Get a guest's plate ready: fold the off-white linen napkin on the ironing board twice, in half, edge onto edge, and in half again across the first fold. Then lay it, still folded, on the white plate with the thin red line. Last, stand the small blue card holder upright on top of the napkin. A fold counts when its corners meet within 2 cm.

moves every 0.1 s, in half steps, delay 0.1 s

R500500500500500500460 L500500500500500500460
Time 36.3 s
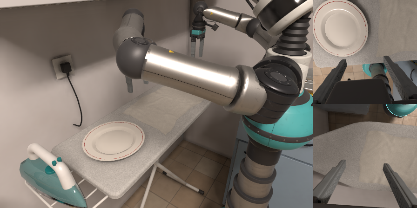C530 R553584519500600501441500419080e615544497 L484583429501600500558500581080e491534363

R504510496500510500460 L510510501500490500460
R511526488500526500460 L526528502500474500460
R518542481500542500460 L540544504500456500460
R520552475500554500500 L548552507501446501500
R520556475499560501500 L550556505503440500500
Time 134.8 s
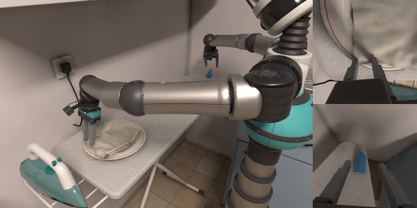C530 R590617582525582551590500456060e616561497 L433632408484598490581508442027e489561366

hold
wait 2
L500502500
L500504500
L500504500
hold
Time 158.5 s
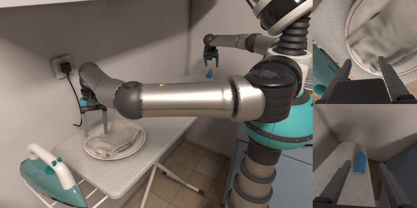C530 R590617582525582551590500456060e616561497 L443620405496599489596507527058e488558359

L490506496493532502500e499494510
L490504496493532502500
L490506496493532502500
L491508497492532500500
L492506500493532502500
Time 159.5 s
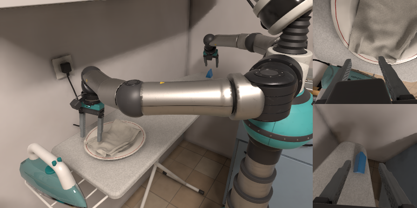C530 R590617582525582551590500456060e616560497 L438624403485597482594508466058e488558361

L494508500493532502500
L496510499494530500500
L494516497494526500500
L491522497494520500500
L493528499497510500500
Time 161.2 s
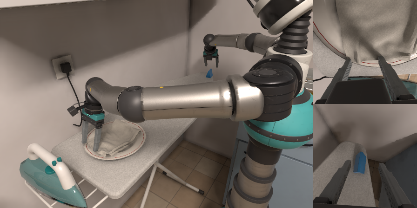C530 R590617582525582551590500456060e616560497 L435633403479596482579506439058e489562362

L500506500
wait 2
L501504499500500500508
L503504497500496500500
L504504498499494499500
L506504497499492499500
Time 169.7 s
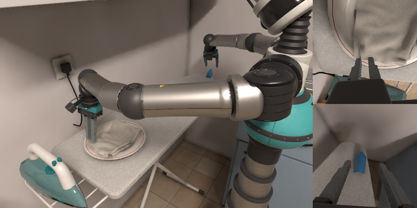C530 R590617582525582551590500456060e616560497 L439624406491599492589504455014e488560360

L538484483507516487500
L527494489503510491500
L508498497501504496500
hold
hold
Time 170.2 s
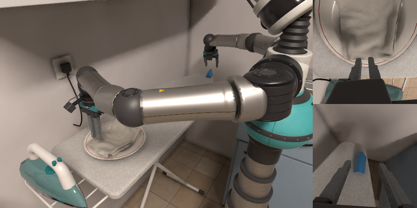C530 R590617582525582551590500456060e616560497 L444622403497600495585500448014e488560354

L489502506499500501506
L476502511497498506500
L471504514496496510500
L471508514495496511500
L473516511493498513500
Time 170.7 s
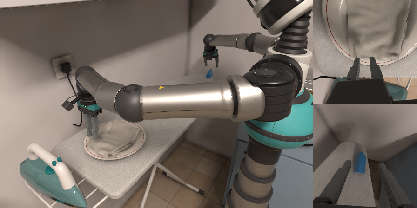C530 R590617582525582551590500456060e616560497 L438623406492599492586503449020e488560360

L475522509493498513500
L482528505495498509500
L489530503497498506500
L494530503
L497526503
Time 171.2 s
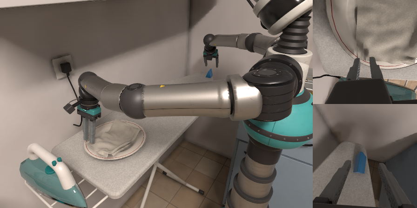C530 R590617582525582551590500456060e616560497 L434631407485598488587507451020e490563366

L500514500
L500504500
hold
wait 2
L500504500
L500508500
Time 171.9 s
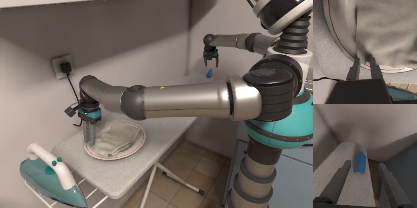C530 R590617582525582551590500456060e616560497 L434632408485598489587508451020e490564367

L500508500
L500506500
L500506500
hold
hold
L501506499499500501500
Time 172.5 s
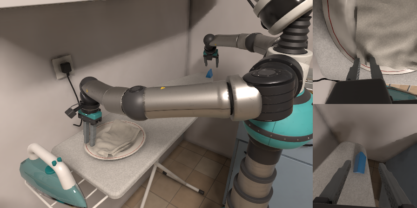C530 R591617582525582551590500456060e616560497 L434633408484598489587508450020e490565367

L501506499500500503500
hold
L500506497501500501500
hold
hold
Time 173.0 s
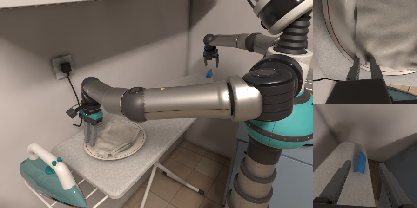C530 R591617582525582551590500456060e616560497 L434634408482598490586510450020e490565365

hold
L500506497499500499493
L504508496
L505506494499500499493
L504506493499498499495
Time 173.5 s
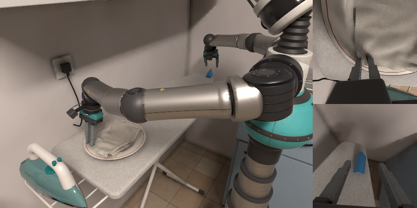C530 R591617582525582551590500456060e616560497 L435634407483598489586510450009e489565364

L503506494499498499497
L503506494499500499497
L503506494
L503506494500500497500
hold
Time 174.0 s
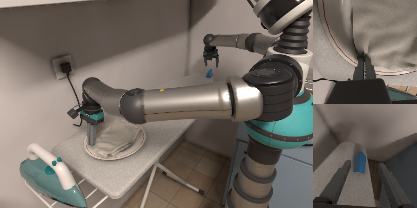C530 R591617582525582551590500456060e616560497 L436634407484598489586509450002e489565363

L501506496499500499497
hold
L500508497
L500508497499500499504
hold
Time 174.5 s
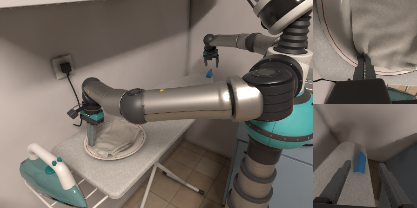C530 R591617582525582551590500456060e616560497 L436634407484598489586508450002e489565364

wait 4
L500502497
L500498497
L500496497
hold
hold
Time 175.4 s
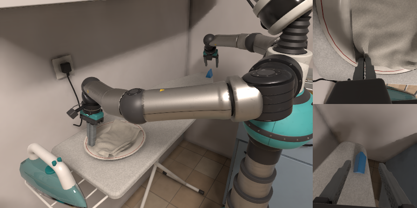C530 R590617582525582551590500456060e616560497 L436633406485598488586507450002e489565364

hold
L500500500500500500512
hold
hold
hold
L501490499
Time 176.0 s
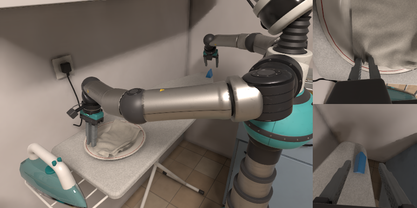C530 R590617582525582551590500456060e616560497 L436633406485598488586507450014e489565364

L506474497
L514460494503500497500
L524458492505502491500
L529466489508504486500
L532474489509504481500
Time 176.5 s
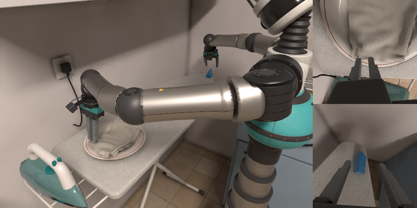C530 R590617582525582551590500456060e616560497 L441624405490599492586504449014e488561357

L525484491507504484500
hold
L503500500
hold
hold
L485510505497500506508
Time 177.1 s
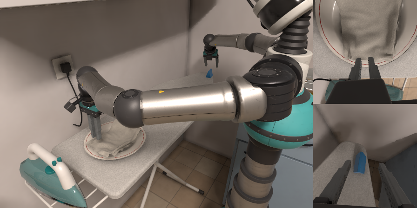C530 R590617582525582551590500456060e616560497 L444622404497600495585500448014e488561354

L471518511496498513500
L466526512495498517500
L471530511494498519500
L480532506495498514500
L489530503496498507500
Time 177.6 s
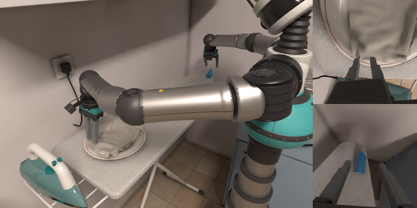C530 R590617582525582551590500456060e616560497 L437628406485598491585508449022e489563360

L494518500
L499506501
L500500500501500501500
hold
hold
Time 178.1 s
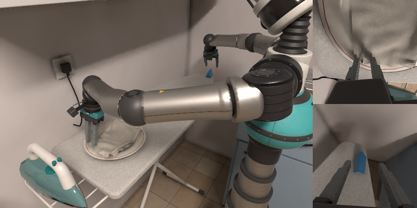C530 R590617582525582551590500456060e616560497 L436632406483598490586510449022e489565361

L500502500
L500508500
L499514501
L499516501
L500514500
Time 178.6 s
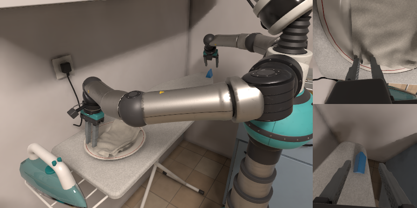C530 R590617582525582551590500456060e616560497 L436634406483598490586510449022e489566362

L500512500
L499510499
hold
L500508497
hold
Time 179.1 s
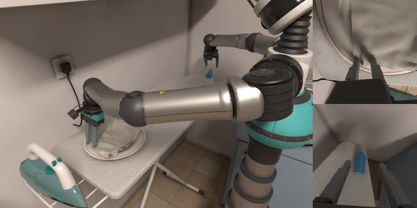C530 R591617582525582551590500456060e616560497 L436634407482598490586510449022e489566362

hold
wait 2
L500506497497500497500
hold
L499506499
L500506497500500497500
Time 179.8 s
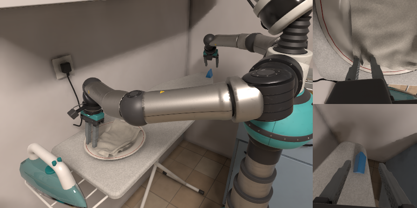C530 R591617582525582551590500456060e616560497 L436634407483598489586509449022e489566363

hold
L499506499499500499500
hold
hold
hold
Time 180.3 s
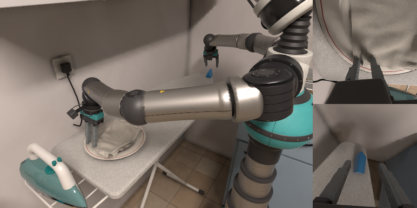C530 R591617582525582551590500456060e616560497 L436634407484598489586508449022e489566363

L500506497500500500490
L504506496500500500490
L505506494499500499490
L505506494499500499494
L505506494499500499495
L505506494
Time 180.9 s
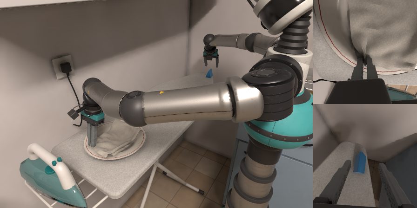C530 R591617582525582551590500456060e616560497 L437634406484598489586508449003e489566362

L505506494499500499495
L505506494497500497500
hold
L501506496
hold
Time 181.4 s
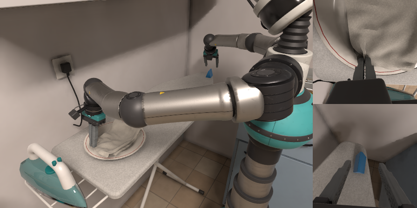C530 R591617582525582551590500456060e616560497 L438634405485598488586507449002e489566361

hold
hold
hold
L500502497
L500496497
L500496497
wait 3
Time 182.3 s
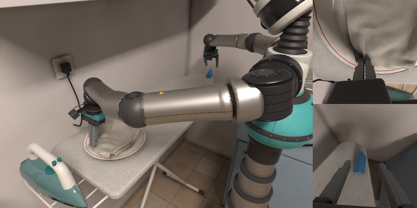C530 R590617582525582551590500456060e616560497 L438634405485598487586506449002e489566361

L500500500501500499512
hold
hold
hold
L501490499
L504474498
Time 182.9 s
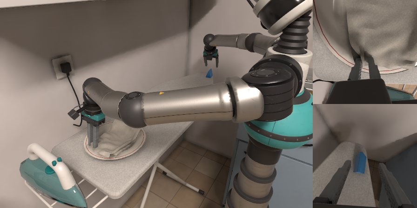C530 R590617582525582551590500456060e616560497 L438633405486598488586506449014e489565360

L511460497501500499500
L521458495505500491500
L525462494508502486500
L527472492511504483500
L522484494511502486500
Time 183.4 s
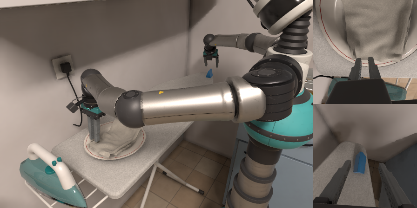C530 R590617582525582551590500456060e616560497 L443624404493599492585502448014e488562354

L513494495
hold
hold
hold
L505502494497486500513
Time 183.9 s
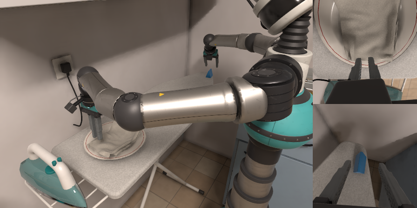C530 R590617582525582551590500456060e616560497 L445622403497600496585500448014e488562352

L512502490496470502500
L517500485497460503500
L518500484496456504500
L518502484496456504500
L518502484494456503500
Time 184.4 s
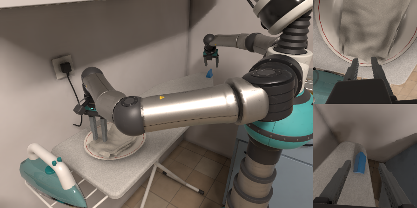C530 R590617582525582551590500456060e616560497 L449622399496600491598502481027e488563348

L518502484496454502500
L519504485497454503500
L519504485496456504500
L515504487494456503500
L514506488496456502500e500498494
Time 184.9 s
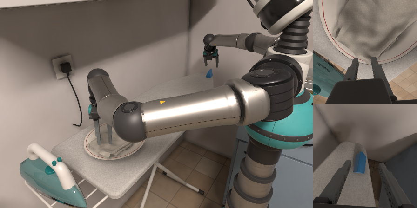C530 R590617582525582551590500456060e616560497 L454623395498599486597505522027e489564345

L514508488497456503500
L514506488496456504500
L512508490494456503500
L511510494496456502500
L510510493497458503500
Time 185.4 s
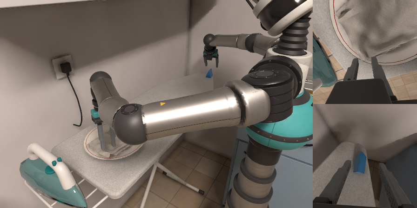C530 R590617582525582551590500456060e616561497 L457626393502598482580510560027e489565344

L507514493497468503500
L505518494499480501500
L504514498
hold
hold
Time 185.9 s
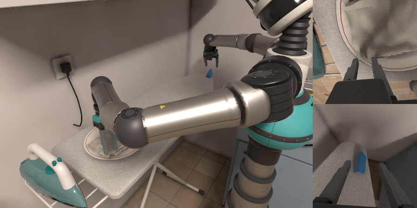C530 R590617582525582551590500456060e616561497 L459629391503598481569512572027e489567344

hold
L500508503
L502518504
L502522504
L500520503
L500518500
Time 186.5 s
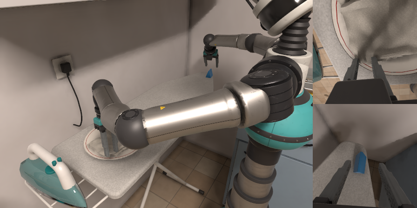C530 R590617582525582551590500456060e616561497 L459633392503598481569511572027e489569345

L500516500
L499512499
L499510499499500499497
L500506497499500499490
L501506499
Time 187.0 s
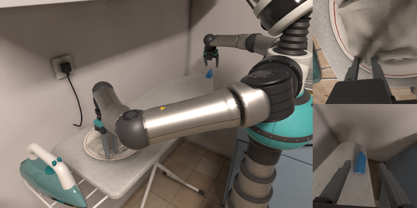C530 R591617582525582551590500456060e616561497 L459633392503598481569512572017e489569345

L503508497500500500509
hold
hold
hold
hold
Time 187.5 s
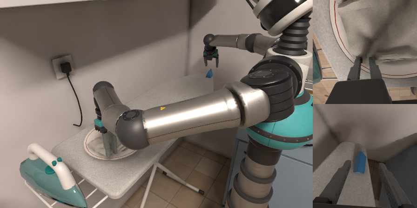C530 R591617582525582551590500456060e616561497 L459633393503598481569512572024e489569345

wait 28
L500508497
hold
hold
hold
hold
L501506499499500499490
L504506501499500499490
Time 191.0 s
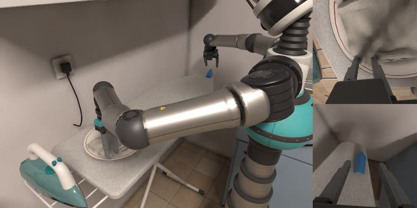C530 R591617582525582551590500456060e616561497 L459633392503598480569513572024e489569345

L507508504500500500490
L507506504501500499492
L506506503500500497493
L506506503500500497500
L506506503501500499495
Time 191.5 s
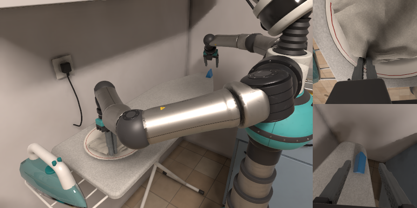C530 R590617582525582551590500456060e616561497 L460634394503598481569512572005e489569346

L504504501
L504504501
L503506500
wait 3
L501504499
hold
hold
L501500499
L501496499
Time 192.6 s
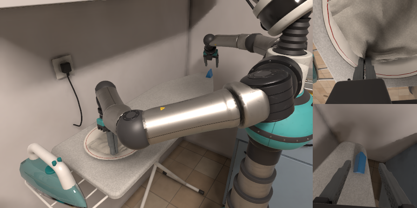C530 R590617582525582551590500456060e616561497 L461634394504598481569511572002e489570346

hold
hold
L500498500
hold
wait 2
L500500500501500499512
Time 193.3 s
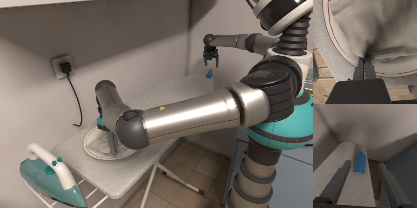C530 R590617582525582551590500456060e616561497 L461633394504598481569511572002e489569346

hold
hold
hold
L499490501
L497472509
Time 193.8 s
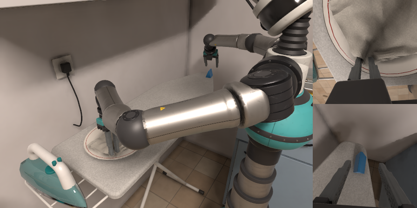C530 R590617582525582551590500456060e616561497 L461632394504598482569510572014e489569346

L496458516501498501500
L494454521504498501500
L488456527511496502500
L481464535519494504500
L479474540520494505500
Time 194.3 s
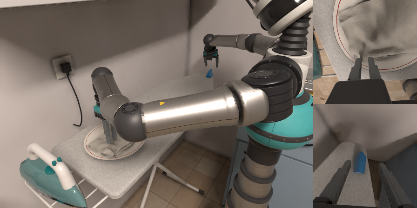C530 R590617582525582551590500456060e616561497 L457621402502600492566504575014e488565348

L479488543520494505500
L483496533514494502500
L492500514507498501500
hold
hold
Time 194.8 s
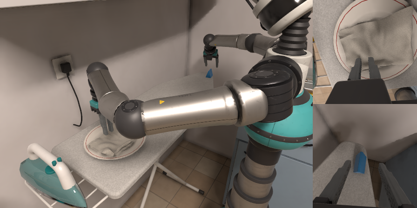C530 R590617582525582551590500456060e616561497 L455620407501600501564499577014e488565349

hold
L509504481493502499511
L520508461489506498500
L525514450484508496500
L527518448480510495500
